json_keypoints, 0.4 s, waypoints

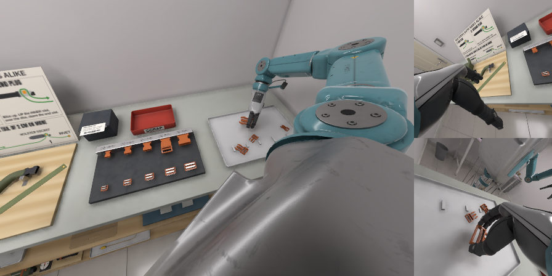R 270 -547 48, 0 2 -100, -27 96 2, 45, tips 15 10 125, 23 70 125, 7 71 126. L 462 226 227, 0 0 -100, -100 0 0, 96, tips 15 12 123, 21 -106 124, 4 -106 125. Base. Head -49 52. Camera 110 -57 529, 41 -47 -78, -75 -66 0
{"right": {"points": [270.2, -549.7, 168.3, 278.3, -578.9, 47.7, 260.9, -516.0, 49.0], "thumb": [15.3, 10.3, 124.5], "index": [23.4, 70.1, 125.3], "middle": [6.9, 71.2, 125.5]}, "left": {"points": [462.5, 226.2, 346.8, 404.5, 226.2, 226.8, 520.5, 226.2, 226.8], "thumb": [15.2, 12.0, 123.1], "index": [21.2, -105.7, 124.2], "middle": [4.1, -106.2, 125.3]}, "base": [0.0, 0.0, 0.000], "head": [-0.850, 0.899]}

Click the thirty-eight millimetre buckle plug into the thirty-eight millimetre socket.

{"right": {"points": [285.7, -408.5, 179.0, 284.7, -432.8, 58.9, 294.4, -383.4, 59.4], "thumb": [16.2, 25.9, 123.4], "index": [22.7, 63.9, 124.2], "middle": [6.6, 63.3, 123.4]}, "left": {"points": [462.4, 226.3, 346.8, 404.4, 226.3, 226.8, 520.4, 226.3, 226.8]}}
